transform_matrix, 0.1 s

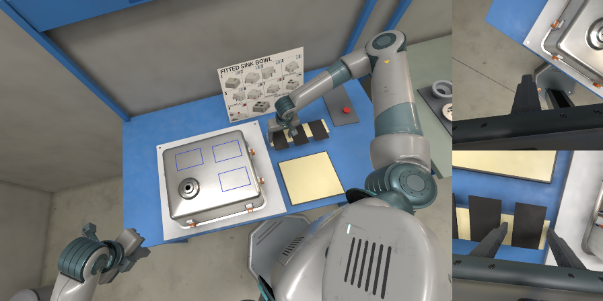R 477 -303 49, -1 0 -100, 46 89 0, 86. L 400 400 309, 0 0 -100, 24 -97 0, 0. Base. Camera 199 104 1018, 38 -15 -91, -63 -77 -13
right matrix: -0.888 0.460 -0.005 0.477 0.460 0.888 -0.003 -0.303 0.003 -0.005 -1.000 0.049; gripper: 0.086
left matrix: 0.971 0.239 0.001 0.400 0.239 -0.971 0.000 0.400 0.001 0.000 -1.000 0.309; gripper: 0.000
base: 0.000 0.000 0.000

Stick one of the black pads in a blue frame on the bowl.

right matrix: -0.888 0.459 -0.002 0.478 0.459 0.888 -0.002 -0.303 0.001 -0.003 -1.000 0.031
left matrix: 0.971 0.239 0.000 0.400 0.239 -0.971 -0.001 0.400 0.000 0.001 -1.000 0.309
